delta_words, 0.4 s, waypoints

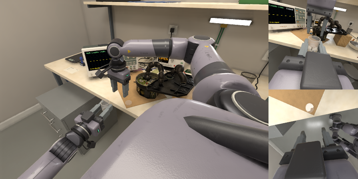R -68 357 451, 0 100 1, 81 1 -58, 58. L -122 368 361, 44 0 90, 90 2 -44, 35. Camera 494, 0 61 79, 100 0 0

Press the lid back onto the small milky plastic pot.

R right 30 down 64 away 49 tipaway 0 open 3 L right 0 tipaway 0 close 10
